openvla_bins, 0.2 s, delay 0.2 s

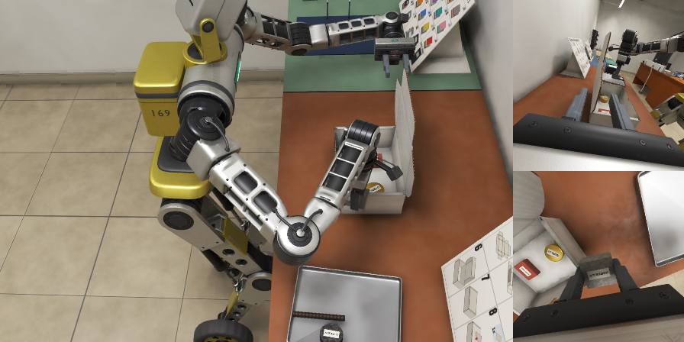R 249 63 1396, 8 67 74, -36 71 -61, 49. L 393 -276 1592, -6 80 -60, -99 1 11, 40. Base. Camera 1221, -7 -67 -74

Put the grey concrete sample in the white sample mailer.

130 108 150 127 116 113 88 128 128 128 128 128 128 94 128 128 128
